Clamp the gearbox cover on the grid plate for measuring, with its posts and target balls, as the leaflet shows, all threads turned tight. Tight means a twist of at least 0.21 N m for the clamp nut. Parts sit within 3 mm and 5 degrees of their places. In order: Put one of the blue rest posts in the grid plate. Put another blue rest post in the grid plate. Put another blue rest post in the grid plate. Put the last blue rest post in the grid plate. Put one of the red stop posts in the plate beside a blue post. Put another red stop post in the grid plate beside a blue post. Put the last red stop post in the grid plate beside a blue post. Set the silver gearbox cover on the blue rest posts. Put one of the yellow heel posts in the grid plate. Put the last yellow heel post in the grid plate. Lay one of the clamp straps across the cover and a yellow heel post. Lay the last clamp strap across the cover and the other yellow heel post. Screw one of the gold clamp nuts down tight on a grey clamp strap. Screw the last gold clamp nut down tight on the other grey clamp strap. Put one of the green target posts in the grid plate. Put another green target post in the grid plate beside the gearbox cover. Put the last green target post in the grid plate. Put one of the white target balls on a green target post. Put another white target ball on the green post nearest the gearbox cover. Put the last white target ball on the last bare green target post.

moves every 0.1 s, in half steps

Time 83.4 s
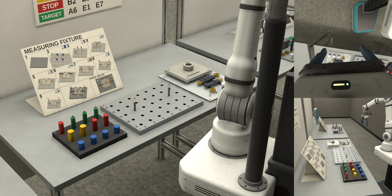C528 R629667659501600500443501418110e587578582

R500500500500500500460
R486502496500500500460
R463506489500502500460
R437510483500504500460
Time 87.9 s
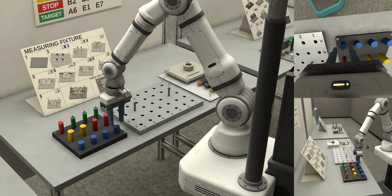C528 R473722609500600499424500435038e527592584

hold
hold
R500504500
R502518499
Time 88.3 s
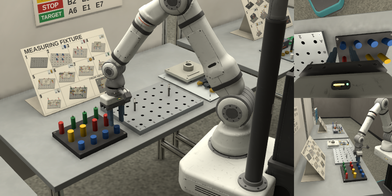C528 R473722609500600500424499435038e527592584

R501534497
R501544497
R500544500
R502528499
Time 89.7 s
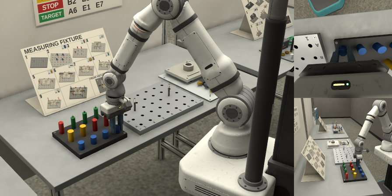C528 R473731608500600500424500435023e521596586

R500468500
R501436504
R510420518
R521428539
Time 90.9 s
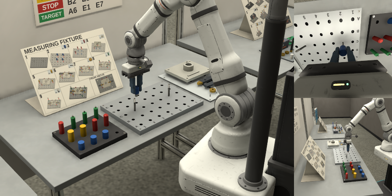C528 R493708650500600500424499435023e542589597

R551506605
R551514603
R550524601
R549534598
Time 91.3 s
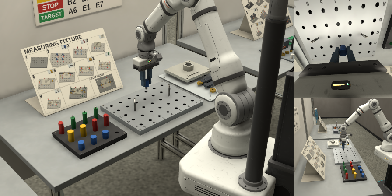C528 R504711671500600499424500435023e544594609

R543546585
R533554567
R520554542
R509548522
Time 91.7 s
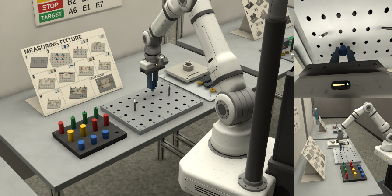C528 R510722683500600500424500435023e543602620

R504530507
hold
hold
hold
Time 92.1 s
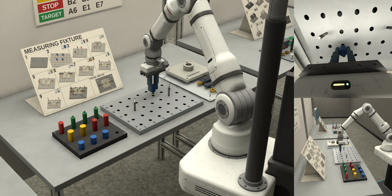C528 R510724683500600500424500435023e543604623

R500504500
R502510499
R504516499
R502520499
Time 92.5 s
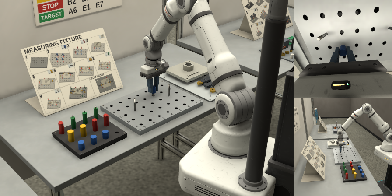C528 R510727683500600500424500435023e543604623

R500524500
R500524500
R500516500
hold
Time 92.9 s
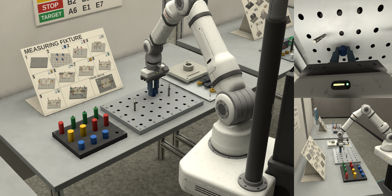C528 R510730683500600500424500435023e542606625

hold
R500502500500500500513
hold
hold
hold
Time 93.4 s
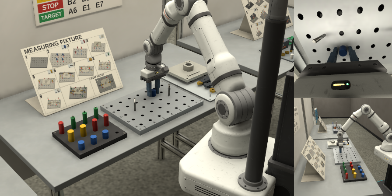C528 R510731683500600500424500435035e541606625

hold
hold
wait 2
R500466500
R499434496500500500503
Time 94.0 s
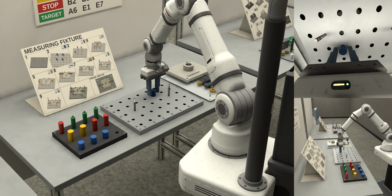C528 R510727683500600500424500435036e542605624

R491418484
R482426466
R466442442
R454458418
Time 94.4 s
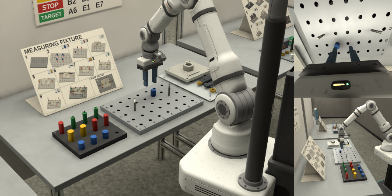C528 R505713674500600500424500435039e544597614

R446474406
R445486404
R445494404
R445498404
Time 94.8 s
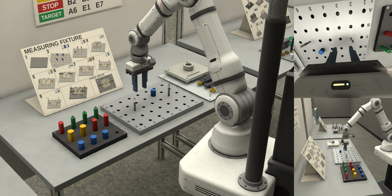C528 R494710655500600501424501435039e541592603

R445504402
R445508402
R445510404
R444510405
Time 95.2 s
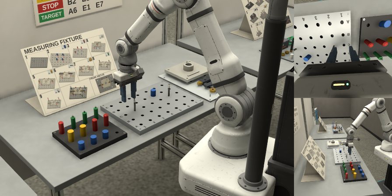C528 R483712635500600501424501435039e537590594

R445514404
R445516404
R446518406
R447520408
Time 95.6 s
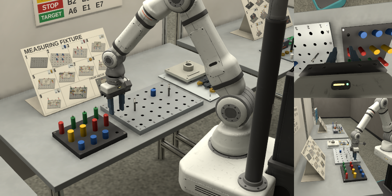C528 R471715616500600501424501435039e531590586

R450524413
R455524422
R466524440
R476522458
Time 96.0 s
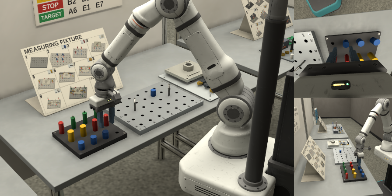C528 R463720601500600500424500435039e523593580

R487514479
hold
R500500500
hold
R500502500
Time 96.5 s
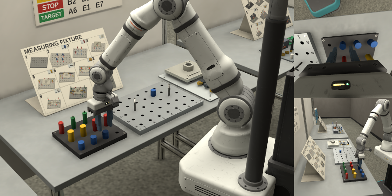C528 R462721599500600500424500435039e522594580

R502518499
R504536499
R504546499
R501542502
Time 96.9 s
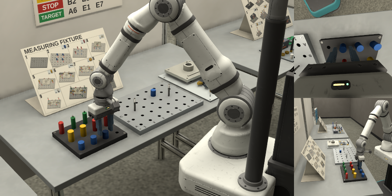C528 R462728599500600500424500435039e518597581

R501526502
R500510500
hold
R500498500500500500461
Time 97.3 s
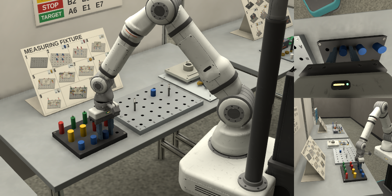C528 R462731599500600500424500435039e516598581

hold
R500500500
hold
hold
